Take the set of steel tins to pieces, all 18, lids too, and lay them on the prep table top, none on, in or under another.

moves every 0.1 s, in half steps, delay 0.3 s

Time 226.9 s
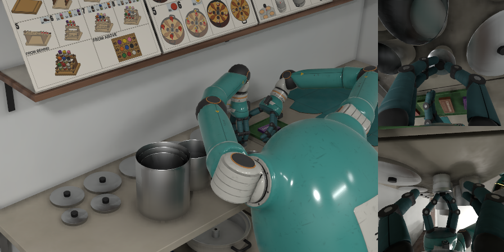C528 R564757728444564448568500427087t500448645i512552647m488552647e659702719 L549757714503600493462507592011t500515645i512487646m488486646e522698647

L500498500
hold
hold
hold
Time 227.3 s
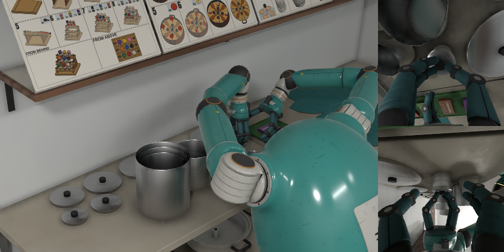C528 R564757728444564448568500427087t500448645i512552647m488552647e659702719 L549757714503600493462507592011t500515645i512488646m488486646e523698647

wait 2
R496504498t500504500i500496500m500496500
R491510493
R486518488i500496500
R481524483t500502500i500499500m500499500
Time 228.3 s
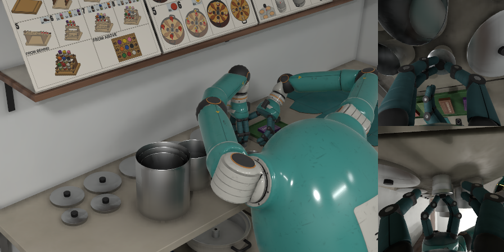C528 R561761725444564448568500427079t500452645i512548647m488548647e657705720 L549757714503600493462507592011t500515645i512488646m488486646e523698647

R471516475t500496500i500503500
R475512478
R482508481
R486506488
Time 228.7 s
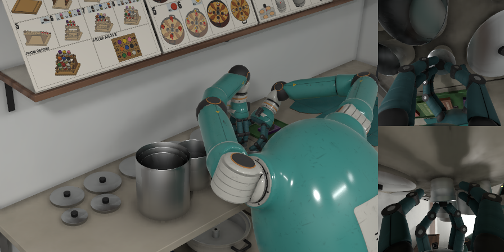C528 R555766719444564447568500427070t500456646i512543647m488544647e654709721 L549757714503600493462507592011t500515645i512488646m488486646e523698647

hold
hold
hold
Rt500505500i500496500m500496500
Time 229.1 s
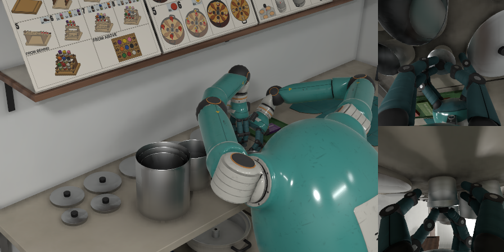C528 R551768716444564448568500427078t500452645i512547647m488547647e652711722 L549757714503600493462507592011t500515645i512488646m488486646e523698647

hold
Rt500505500i500496500m500496500
Rt500505500i500495500m500495500
Rt500504500i500495500
Rt500505500i500495500m500495500
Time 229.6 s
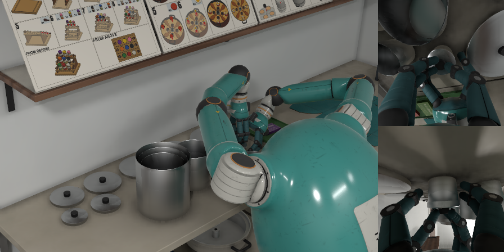C528 R551768716444564448568500427070t500457645i512543647m488544647e652711722 L549757714503600493462507592011t500515645i512488646m488486646e523698647

Rt500505500i500495500m500495500
Rt500505500i500495500m500495500
Rt500505500i500495500m500500499
Rt500505500i500495500
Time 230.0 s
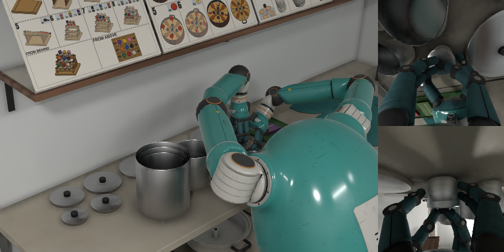C528 R551768716444564448568500427060t500462645i512538647m488539647e652711722 L549757714503600493462507592011t500515645i512488646m488486646e523698647

Rt500505500i500500499m500501500
Rt500504499i500496499m500496500
Rt500511497i500489498m500489499 Lt500488495
R499500498t500519494i500482496m500483497
Rt500521494i500480496m500482497
Rt500522494i500480496m500482497
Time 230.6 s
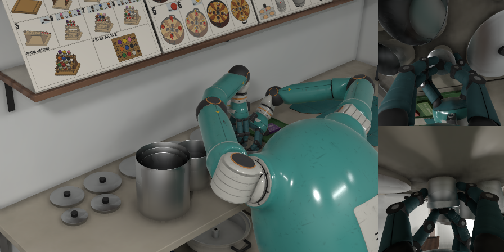C528 R551768716444564448568500427052t500467645i512536647m488538647e652711722 L549757714503600493462507592011t500515645i512488646m488486646e523698647

hold
hold
Ri500481496
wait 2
Lt500481491i500513494m500514494
Lt500475486i500519491m500520491
Lt500474486m500521491
Li500519491
hold
L502502499t500477488i500517492m500519492
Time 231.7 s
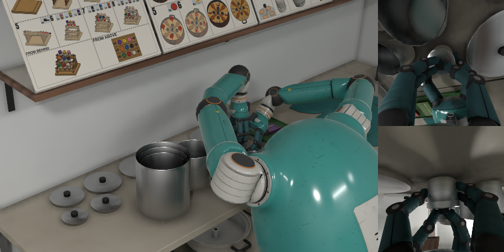C528 R551768716444564448568500427051t500468645i512535646m488537646e652711722 L549757714503600493462507592009t500514644i512489645m488487646e523698647

Lt500481491i500513495m500516494
Lt500485493i500510496m500513495
Lt500489496i500507498m500510497
Lt500492497i500504499m500507498
hold
L500500500
hold
L500498500
hold
L500496500m500508497
Lt500495498i500501499m500504498
L500494500
hold
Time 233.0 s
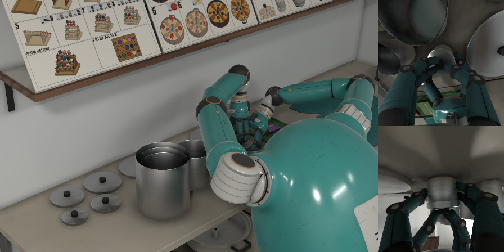C528 R551768716444564448568500427051t500468645i512535646m488537646e652711722 L549756714503600493462508592010t500515645i512488646m488487647e522698647

L499496498i500502500
L499496498i500503499m500503499
L500494500t500498500
Lt500498500m500502500
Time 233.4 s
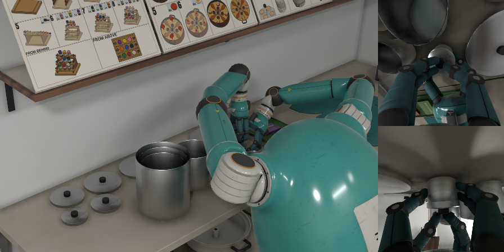C528 R551768716444564448568500427051t500468645i512535646m488537646e652711722 L549756714503600493462507592006t500512644i512489645m488489646e522697647

L500496500t500498500i500502500m500502500
R500500500 L500500500t500497499i500503499m500503499
Lt500496499i500504499m500504499
Lt500495498i500504499m500504499
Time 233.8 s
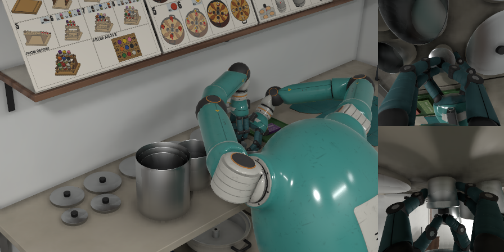C528 R551768716444564448568500427051t500468645i512534646m488537646e652711722 L549755714503600493462508592001t500509643i512492645m488491645e522697647

Li500504499m500504499
Lt500496498i500504499m500504499
Lt500502504i500499503m500500503
L500498500i500499503
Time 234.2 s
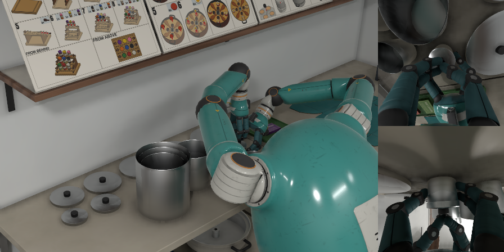C528 R551768716444564448568500427051t500468645i512534646m488537646e652711722 L549755714503600493462507592000t500506642i512496644m488496644e522697647

L500488500t500501503i500500502m500500502
L500480500t500498499i500502499m500503499
L500474500t500486493i500512495m500512495
L500476500t500477486i500519490m500519490
L500486500t500475484i500520489m500520488
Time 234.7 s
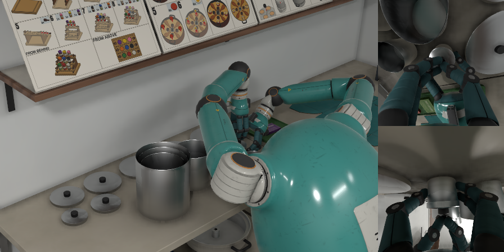C528 R551768716444564448568500427051t500468645i512534646m488537646e652711722 L549753714503600493462507592000t500507645i512495646m488495647e522696647

Lt500477485m500519489
hold
hold
Lt500483489i500512493m500513493
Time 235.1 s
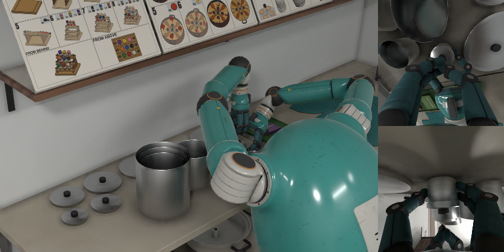C528 R551768716444564448568500427051t500468645i512534646m488537646e652711722 L549749714503600493462507592000t500501643i512499645m488499645e523694647

Lt500496499i500501500m500501500
Lt500526509i500473508m500473508
Lt500553508i500450507m500445506
Lt500565503i500441503m500437502
Lt500549497i500450496
Lt500529494i500470494m500474495
Lt500514495i500483495m500485495
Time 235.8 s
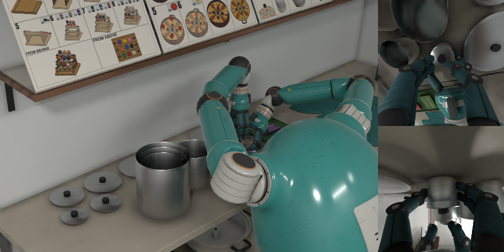C528 R551768716444564448568500427051t500468645i512534646m488537646e652711722 L549749714503600493462507592070t500544652i512459653m488456653e523694647

Lt500507497
Lt500504499
Lt500502499
Lt500493500i500505500m500505500
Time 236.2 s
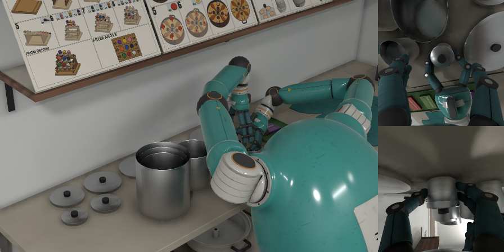C528 R551768716444564448568500427051t500468645i512534646m488537646e652711722 L549749714503600493462507592126t500573646i512428647m488428647e523694647

Lt500488500i500511500m500512500
Lt500488500i500511500m500512500
Lt500490499i500510499m500511499
Lt500493499i500510499m500511499
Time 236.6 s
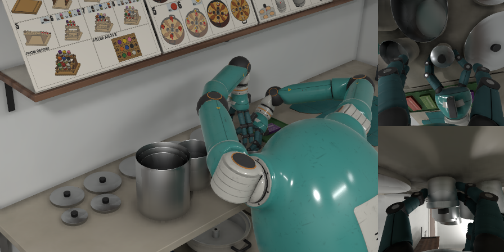C528 R551768716444564448568500427051t500468645i512534646m488537646e652711722 L549749714503600493462507592120t500569646i512432647m488432647e523694647

Lt500495500i500511500m500511500
Lt500495500i500512500m500513500
Lt500494500i500512498m500513496
Lt500492500i500511495m500512493
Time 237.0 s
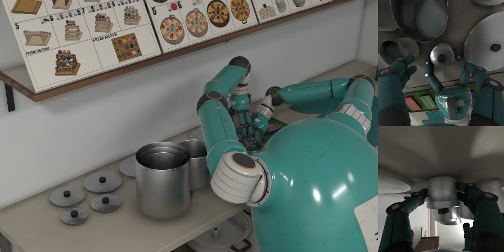C528 R551768716444564448568500427051t500468645i512534646m488537646e652711722 L549749714503600493462507592095t500558645i512445647m488446646e523694647

Lt500492500i500512489m500513486
Lt500491499i500513486m500512487
Lt500491496i500511489m500511491
Lt500491492i500511494m500511497
